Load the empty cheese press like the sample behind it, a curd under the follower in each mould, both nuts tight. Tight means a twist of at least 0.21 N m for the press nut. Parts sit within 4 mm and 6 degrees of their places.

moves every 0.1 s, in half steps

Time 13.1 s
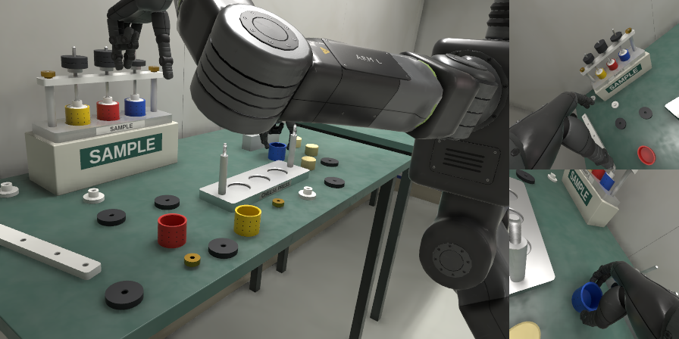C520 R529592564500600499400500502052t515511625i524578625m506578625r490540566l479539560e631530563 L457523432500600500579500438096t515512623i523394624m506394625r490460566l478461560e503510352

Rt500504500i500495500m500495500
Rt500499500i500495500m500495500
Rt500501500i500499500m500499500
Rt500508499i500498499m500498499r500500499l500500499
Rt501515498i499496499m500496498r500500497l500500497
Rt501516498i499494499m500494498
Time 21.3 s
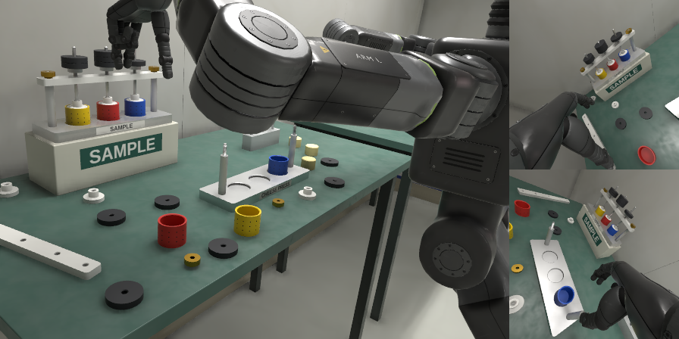C520 R534554526500600500400500501065t515507624i524587625m506586625r490540566l478539560e626513563 L457522432500600501579500438096t515512623i523394624m506394625r490460566l478461560e503510352

R560488570500514500500e574500510
R563500572500514500500e581506507
R563510569500514500500e582508503
R561526563500516500500
R550548551501512498500
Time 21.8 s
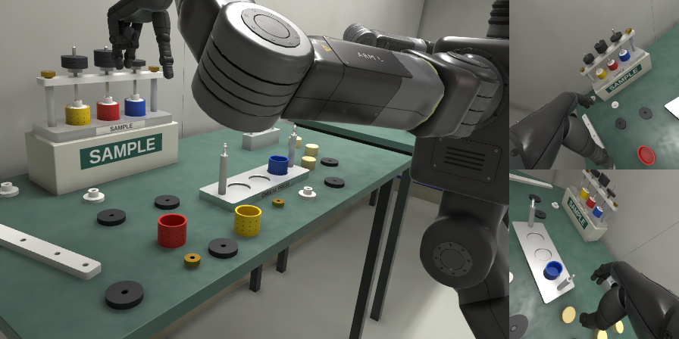C520 R549557544499600500401499514065t515507624i524587625m506586625r490540566l478539560e647515565 L458522432500600500579500438096t515512623i523394624m506394625r490460566l478461560e503510352

R537568536
R520584520
R507590507
R500588500
R498578499
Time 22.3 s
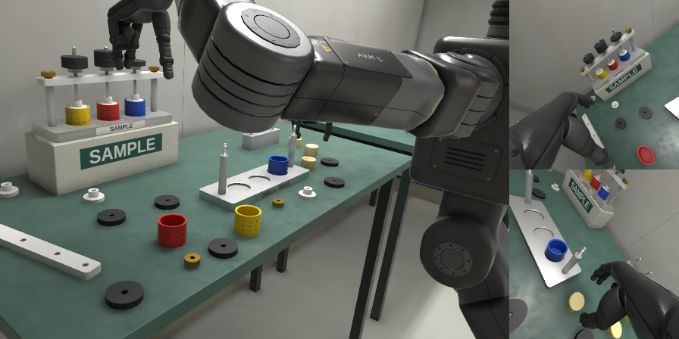C520 R552579547500600500401500515065t515507624i524587625m506586625r490540566l478539560e652523564 L458523432500600500579500438096t515512623i523394624m506394625r490460566l478461560e503510352

R498568499e493520500
R502558501
R502548501
R503540499
R501528498
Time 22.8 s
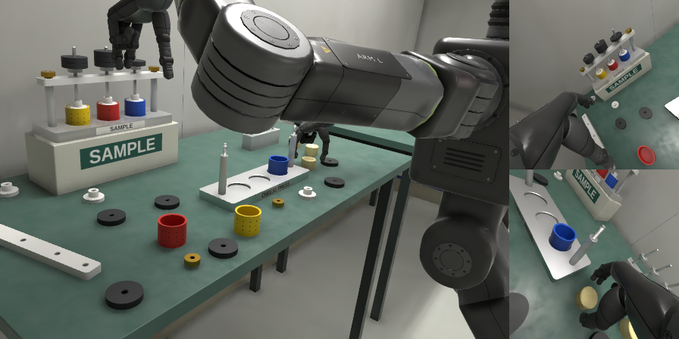C520 R552593547500600500401500515065t515507624i524587625m506586625r490540566l478539560e651529564 L458522432500600500579500438096t515512623i523394624m506394625r490460566l478461560e503510352

R503518499
R503508499
hold
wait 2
Rt500506500i500495500m501495500
hold
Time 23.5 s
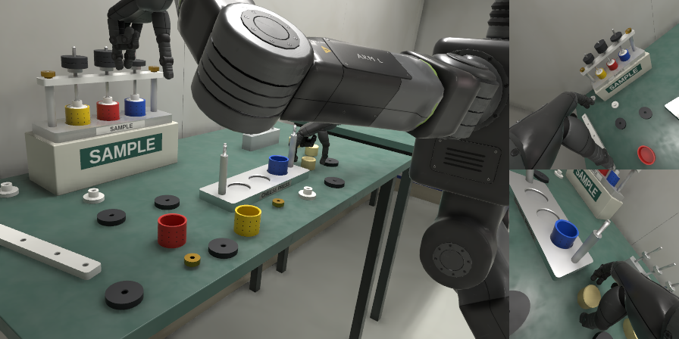C520 R553595547500600500401500515063t515508624i524586625m506585625r490540566l478539560e651530563 L458522432500600500579500438096t515512623i523394624m506394625r490460566l478461560e503510352

Rt500506500i500495500m500495500
Rt500505500i500495500m500495500
Rt500504500i500495500m500495500
Rt500504500i500495500m500495500
Rt500504500i500495500m500495500
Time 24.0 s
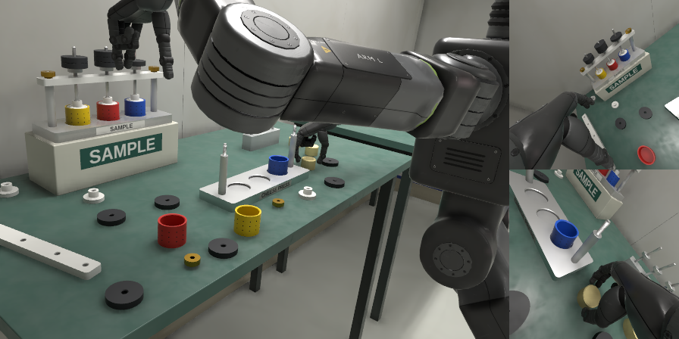C520 R553595547500600500401500515046t515516624i524577625m506577625r490540566l478539560e651530563 L458522432500600500579500438096t515512623i523394624m506394625r490460566l478461560e503510352

Rt500504500i500495500m500495500
Rt500504500i500495500m500495500
Rt500504500i500495500m500495500
Rt500499500i500494500m500501500
Rt500503500i499499500m500499500
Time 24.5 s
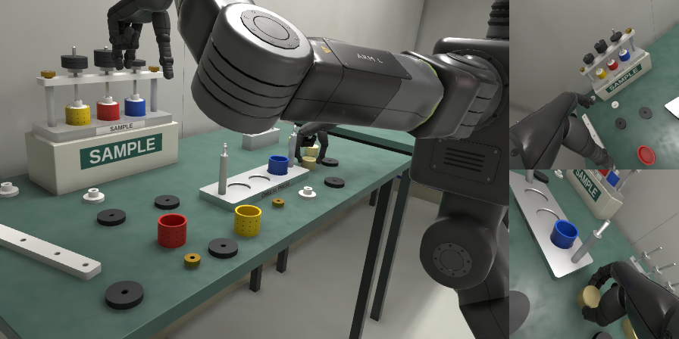C520 R552595547500600500401500515039t515518625i524571626m506572626r490540566l478539560e651530563 L458523432500600500579500438096t515512623i523394624m506394625r490460566l478461560e503510352

Rt500508499i499498499m500497499r500501498l500500498
Rr500500497l501500497
Rt501506499
R500494500r500500497l501501497
R502486501r500500497
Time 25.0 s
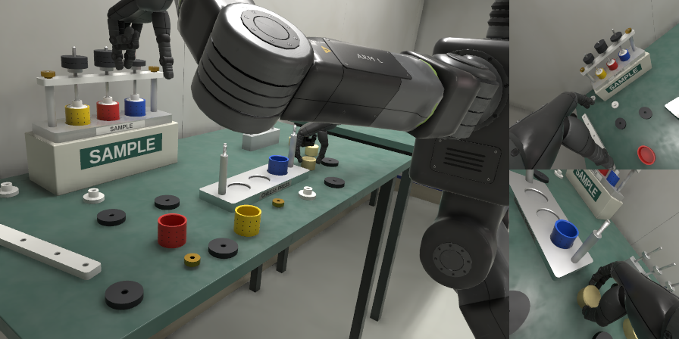C520 R553595547500600500401500515038t515519624i524571625m506572625r490540562l479539556e651530563 L458523432500600500579500438096t515512623i523394624m506394625r490460566l478461560e503510352

R502468501t500506499l500501498
R502452501r500501498l500501498
R501434498
R499420497
R499408497e503462502
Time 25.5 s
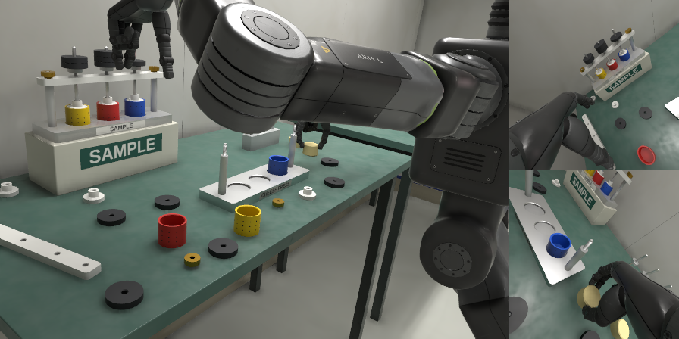C520 R552584547500600500401500515038t515519624i524571625m506572625r490541560l479541554e652525564 L458522432500600500579500438096t515512623i523394624m506394625r490460566l478461560e503510352

R501404498e503460502
R499402497e499464502
R495404490e489468502
R482414476500498500500e472468503
R466432461500494500500
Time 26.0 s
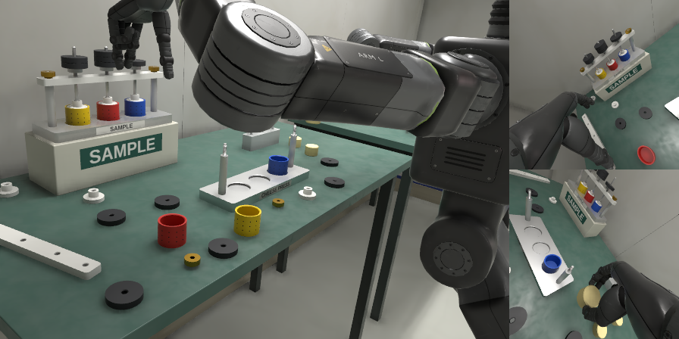C520 R551559546500600500401500515038t515519624i524571625m506572625r490541559l479541553e650516564 L458522432500600500579500438096t515512623i523394624m506394625r490460566l478461560e503510352

R449452446500492500500
R441474433500490500500
R437490428500488500500
R437502431500488500500e416492491
R443522437499490502500e424502489
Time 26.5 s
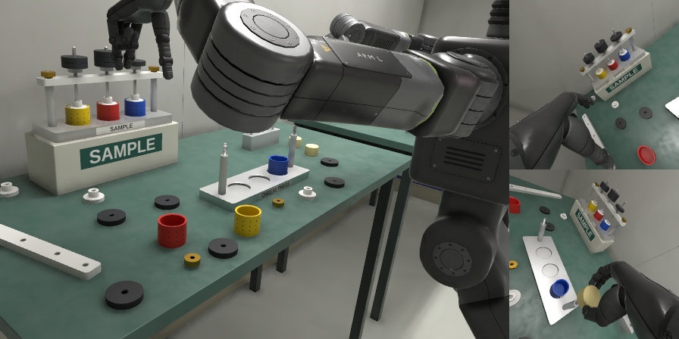C520 R537551530500600500400500507038t515519624i524571625m506572625r490541559l479541553e629512563 L457523432500600500579500438096t515512623i523394624m506394625r490460566l478461560e503510352

R451546447499492502500e437516488 Le499502502
R467566462r500501499e454530490
R484568477t500507499m500496499e476532494
R499576490i500497500r500501498l500500499e491540499
R501562498t500508499i500496500e498534499
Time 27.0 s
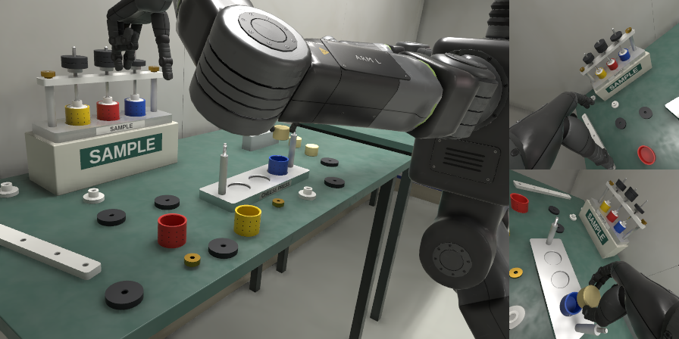C520 R527566519500600500400500502038t515519624i524571625m506572625r490542559l479541553e618519561 L457523432500600500579500438096t515512623i523394624m506394625r490460566l478461560e503510353

R502552501r500501498l500501498e498528499
R502540501t500509499i499495499m500494499
R504532498
R503518499
R504512500
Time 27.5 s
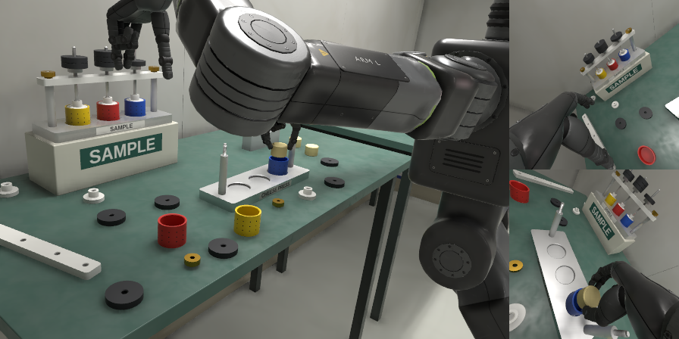C520 R527578519500600500400500502037t515519624i524570626m506571626r490543557l478542551e618525561 L457523432500600500579500438096t515512623i523394624m506394625r490460566l478461560e503511353

hold
hold
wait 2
R504500500
R506504502
R506508502
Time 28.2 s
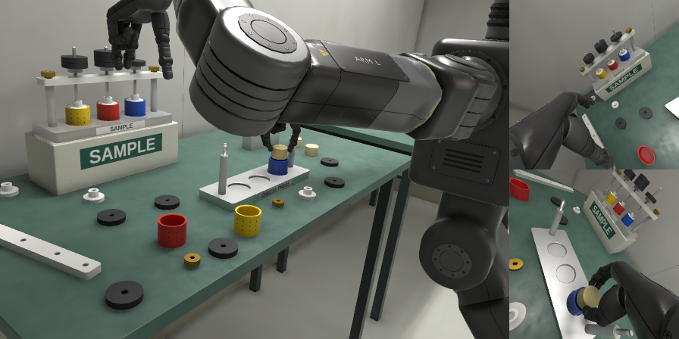C520 R527579519500600500400500502037t515519624i524570626m506571626r490543557l478542551e618525561 L457523432500600500579500438096t515512623i523394624m506394625r490460566l478461560e503511353

R503508502t501510498i500496499r500501499
R502510501
R503510499
R503510499
R503510499
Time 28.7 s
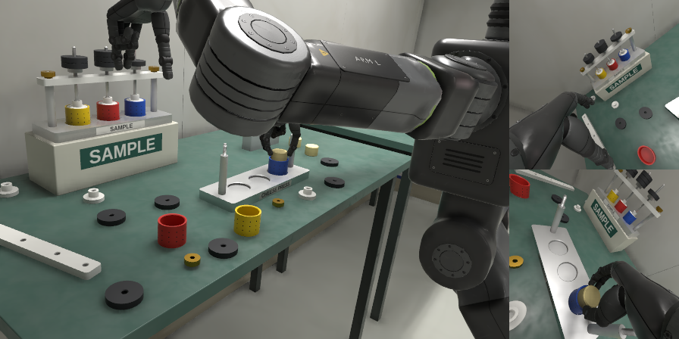C520 R527582519500600500400500502037t515519624i524570625m506571626r490544556l478542551e618527561 L457523432500600500579500438096t515512623i523394624m506394625r490460566l478461560e503511353

hold
hold
R502498501
hold
Rt501509499m499495498
Rt501504500i500498500m500498499
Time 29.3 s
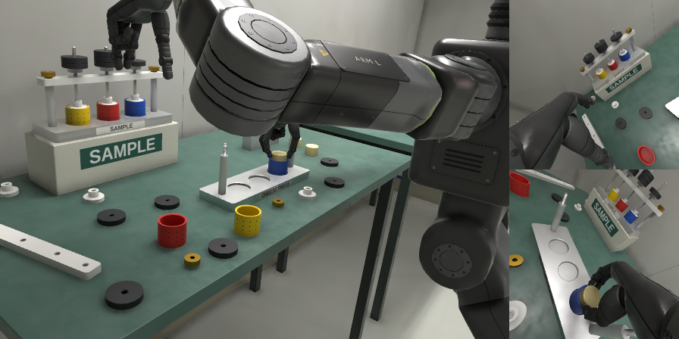C520 R527584519500600500400500502037t515519624i524570625m506571626r490544556l478542551e618528561 L457523432500600500579500438096t515512623i523394624m506394625r490460566l478461560e503511353

Rt500499500i500501500m500501500
hold
Rt500499500i500502500m500502500
Rt500498500i500502500m500502500
Rt500497500i500504500m500504500
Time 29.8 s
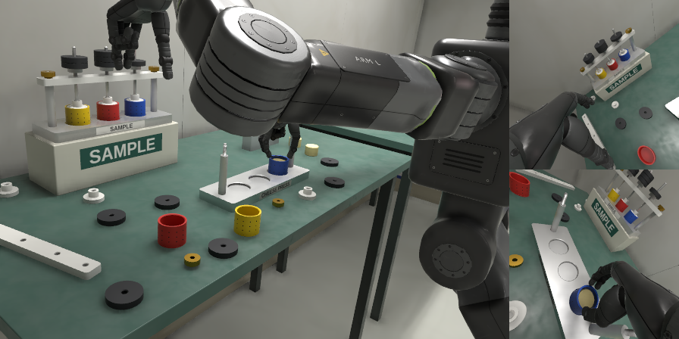C520 R527584519500600500400500502042t515516624i524573626m506574626r490544556l478542551e618528561 L457523432500600500579500438096t515512623i523394624m506394625r490460566l478461560e503511353

Rt500498500i500505500m500504500r500498503l501498502
Rt500501500r500499503l500499503
Rt500501500i499502500r500498506l500498506
Rt500501500
Rl500500502
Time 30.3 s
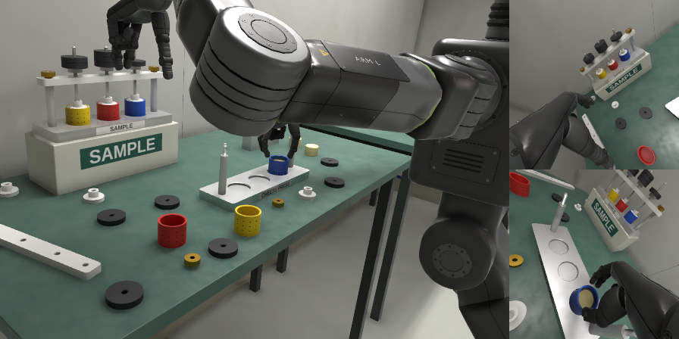C520 R527584519500600500400500502046t515516624i523577626m506578626r490541562l478540557e618528561 L457523432500600500579500438096t515512623i523394624m506394625r490460566l478461560e503511353

Rr500500502l500500502
Rr500500502
Rl501499503
Rr500500502l501500501
R504492500l501500501
R504484500r500499501
R507470497r500499501
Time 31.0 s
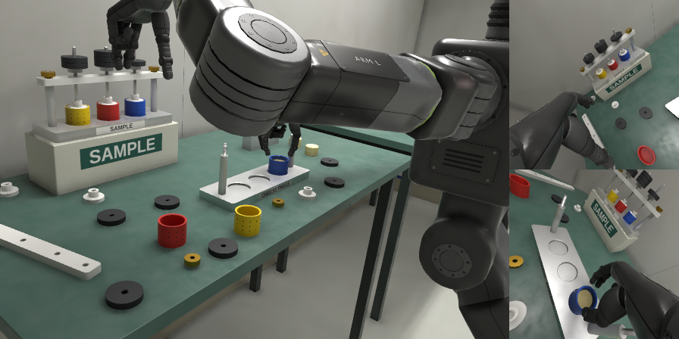C520 R527582519500600500400500502046t515516624i523577626m506578626r490540566l479539560e618527561 L457523432500600500579500438096t515512623i523394624m506394625r490460566l478461560e503511353

R513458487
R525458469
R536468447e496480500
R547484431
R553492422
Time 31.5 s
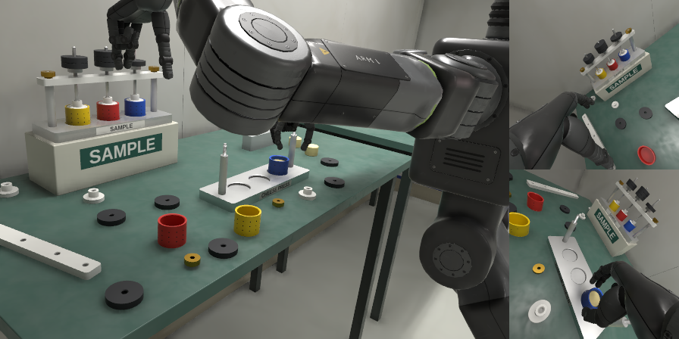C520 R535574507500600500400500502046t515516624i523577626m506578626r490540566l479539560e618523561 L457523432500600500579500438096t515512623i523394624m506394625r490460566l478461560e503510353

R553508425
R549524432
R540546450
R526560471e491536492
R515564488
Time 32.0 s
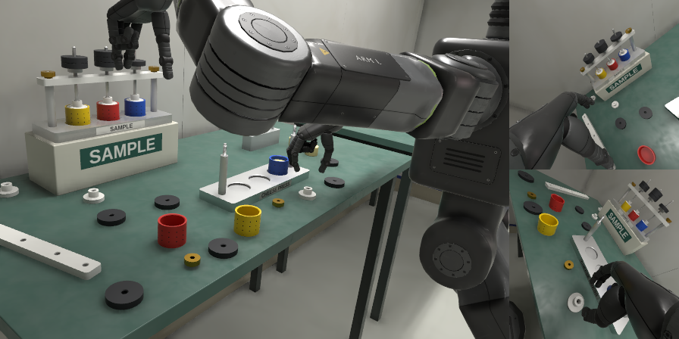C520 R545583493500600500400500502046t515516624i523577626m506578626r490540566l479539560e614530559 L458523432500600500579500438096t515512623i523394624m506394625r490460566l478461560e503510353

R507560500
R505550503
R503540502
R502528501
R503518499
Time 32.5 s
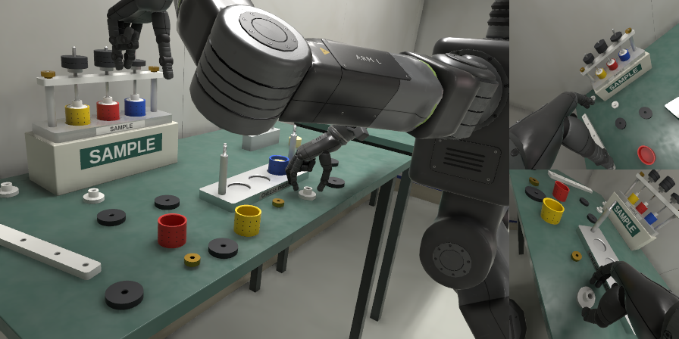C520 R545595493500600500400500502046t515516624i523577626m506578626r490540566l479539560e615538558 L458523432500600500579500438096t515512623i523394624m506394625r490460566l478461560e503510353

hold
R503502499
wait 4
Rt500504500i500496500m500495500
Rt500505500i500495500m500494500
Rt500505500i500495500m500494500
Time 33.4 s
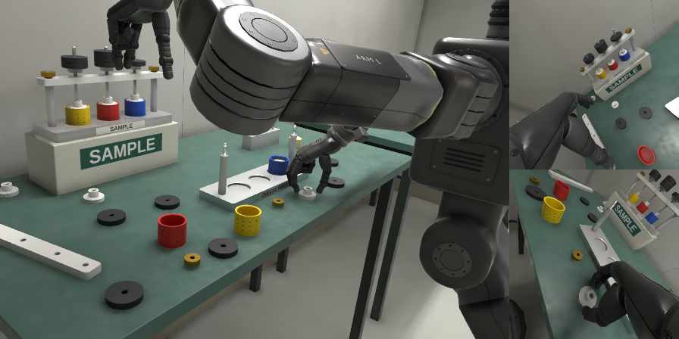C520 R545597493500600500400500502040t515519624i523574626m506574626r490540566l479539560e615539558 L458523432500600500579500438096t515512623i523394624m506394625r490460566l478461560e503510353

Rt500504500i500495500m500494500
Rt500504500i500495500m500494500
Rt500504500i500495500m500494500
Rt500504500i500494500m500494500
Rt500504500i500494500m500494500
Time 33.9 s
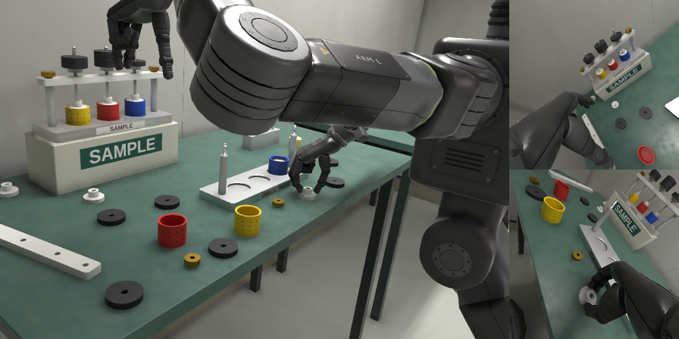C520 R545596493500600500400500502026t515525624i523566626m506565626r490540566l479539560e615539558 L458523432500600500579500438096t515512623i523394624m506394625r490460566l478461560e503510353

Rt500505500i500494500m500494500
Rt500505500i500494500m500494500
Rt500505500i500494500m500494499
Rt499500500m500499499
Rt500505499i500498499m500497499
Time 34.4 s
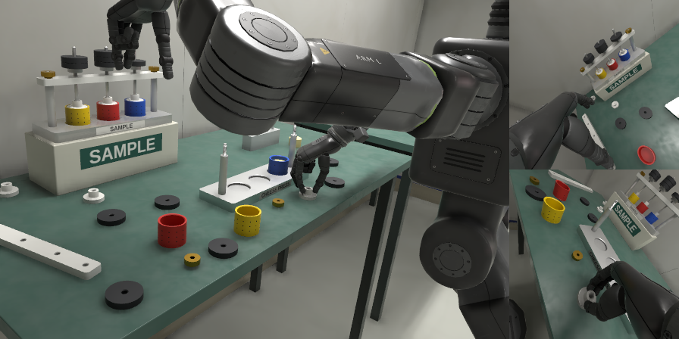C520 R545596493500600500400500502016t515528625i524559626m506558626r490540566l479539560e615539558 L458523432500600500579500438096t515512623i523394624m506394625r490460566l478461560e503510353

Rt501511497i499497498m500496498r500500498l500500498
Rt502514496i499496498m500494498r500500497
Rt501513496i499495498l501500497
Rt501513497i499493498m499493497r500500497
Rr500500497l501500497
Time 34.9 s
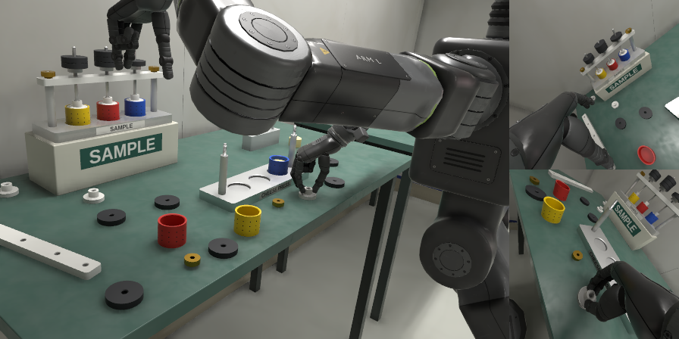C520 R545596493500600500400500502014t516530624i524560626m507558626r490540563l480539557e615539558 L458523432500600500579500438096t515512623i523394624m506394625r490460566l478461560e503510353

Rr500500497
hold
Rr500500497l500500498
R502496501
R502488501
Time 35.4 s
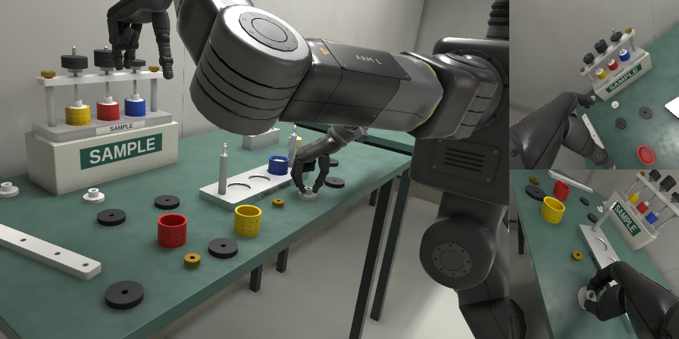C520 R545596493500600500400500502014t516530625i524559626m506557626r491540559l479539553e615539558 L458523432500600500579500438096t515512623i523394624m506394625r490460566l478461560e503510353

R502474501r499501498l500501498
R502458501
R499442502e491458506
R498424506
R494414513m500494498r500502499l500501499
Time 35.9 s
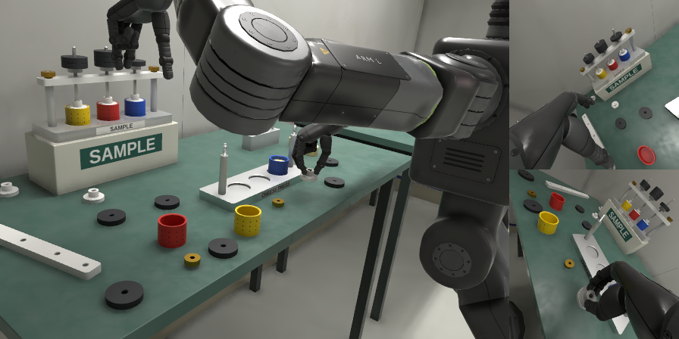C520 R545582494500600500400500502014t516530625i524559626m506557626r490540557l479540552e614531559 L457523432500600500579500438096t515512623i523394624m506394625r490460566l478461560e503510353

R482422531
R467440550
R458466565
R453488572
R454498571e511490505
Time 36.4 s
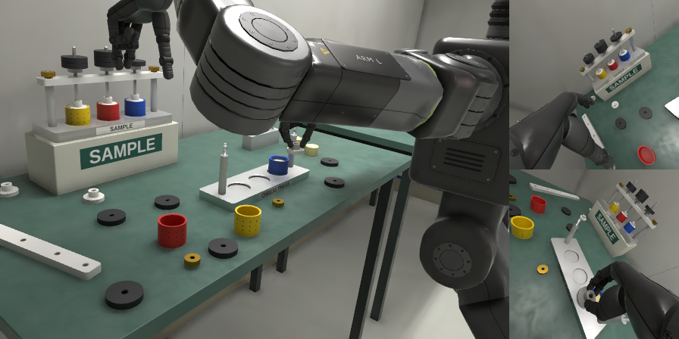C520 R535572509500600500400500502014t516530625i524559626m506557626r490542556l478541551e618523561 L458523432500600500579500438096t515512623i523394624m506394625r490460566l478461560e503510353

R459504564
R468512553
R477520540
R488528523
R495528508
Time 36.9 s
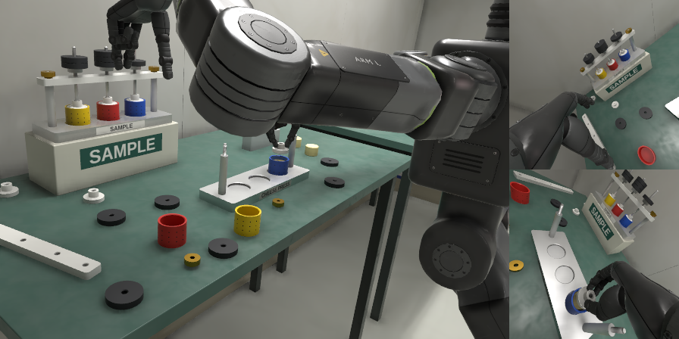C520 R527577519500600500400500502014t516530625i524559626m506557626r490542556l478541551e619524561 L457523432500600500579500438096t515512623i523394624m506394625r490460566l478461560e503511353

R501522503
R502512501
R504506500
hold
hold
hold
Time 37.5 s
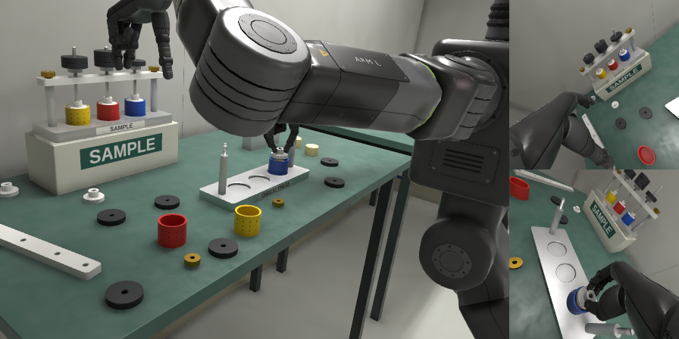C520 R527580519500600500400500502014t516530625i524559626m506557626r490542556l478541551e619526561 L457523432500600500579500438096t515512623i523394624m506394625r490460566l478461560e503511353

R503500502502500501500
R503502502503500502500
R504506500
R504506500
R503508502
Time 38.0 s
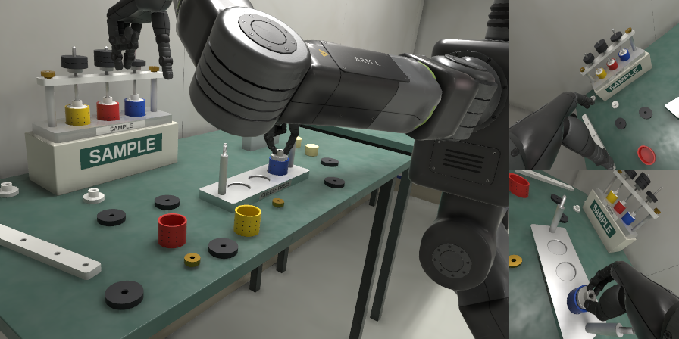C520 R527581520499600501400499502014t516530625i524559626m506557626r490542556l478541551e619527561 L457523432500600500579500438096t515512623i523394624m506394625r490460566l478461560e503511353

R502508501
R503508499
R503506499
R504506500
R503506502
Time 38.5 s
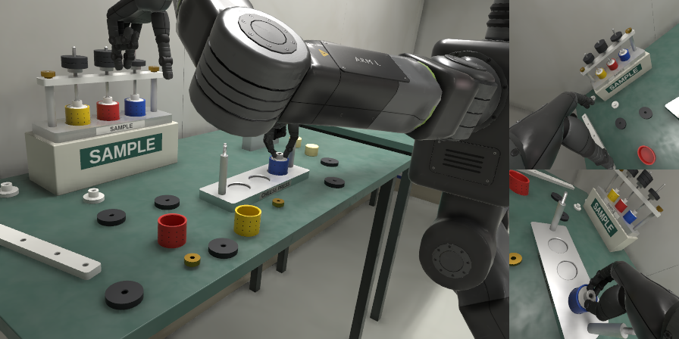C520 R527584520499600501400499502014t516530625i524559626m506557626r490542556l478541551e619528561 L457523432500600500579500438096t515512623i523394624m506394625r490460566l478461560e503511353

hold
R504498500
hold
R502498501
hold
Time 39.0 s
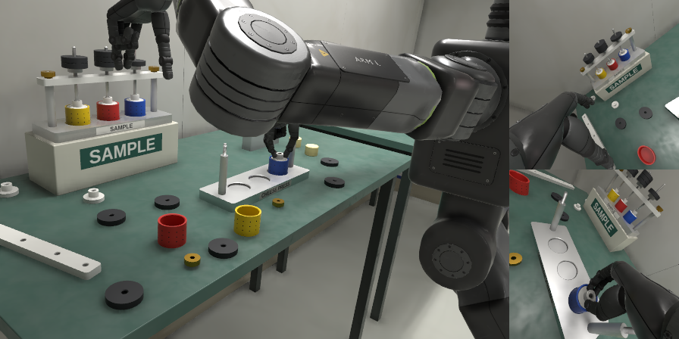C520 R527583520499600501400499502014t516530625i524559626m506557626r490542556l478541551e619528561 L457523432500600500579500438096t515512623i523394624m506394625r490460566l478461560e503511353

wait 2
Rt500508498i499495499m500496499r500501500
Rt500502500i500499500m500499500r500501500
Rt500499500i500501500m500501500r500499500
Rt500499500i500502500m500501500r500499500
Rt500498500i500502500m500502500
Rt500498500i500503500m500503500
Rt500496499i500505499m500508499r500499502l500499501
Rt500498499r500499506l500499503
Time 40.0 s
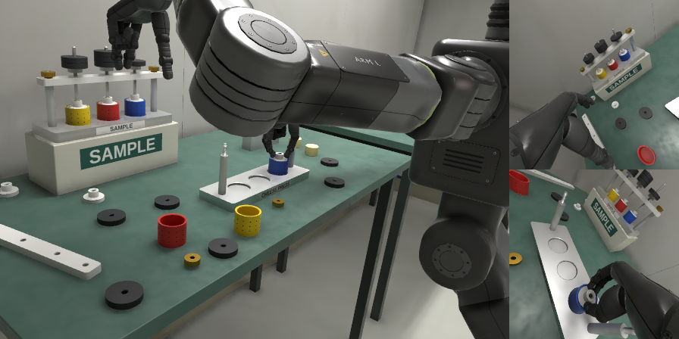C520 R527584520499600501400499502024t515525625i524565625m506564626r490541557l478541551e619528561 L457523432500600500579500438096t515512623i523394624m506394625r490460566l478461560e503511353

Rt500501500i500503500r500499505l500498506
Rt500502500
Rr500500502
Rr500500502l501500502
hold
Rr500500502l501500502
Rr500500502l500500502
R503496502t500496500i500504500m500504500r500500502 Lt500496501i500507501m500504500
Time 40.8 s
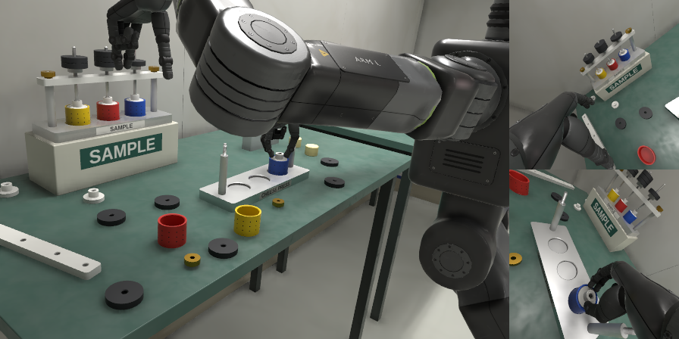C520 R527584520499600501400499502025t515527624i524567626m506567626r490540564l479539559e619528561 L457523432500600500579500438096t515512623i523394624m506394625r490460566l478461560e503511353

R503488502t500491500i500509500m500509500r500500502 L504500500t500491501i500513501m500509500
R503474499t500486500i500514500m500514500 L506504499500502500500t500489501i501512501m500512500
R503458499t500486500i500513500m500513500 L507510500t500494500i501505500m500510500
R501440498 L510514499500502500500t500495500i500502500m500505500
R502422501 L511518498500504500500t500494501i500503500
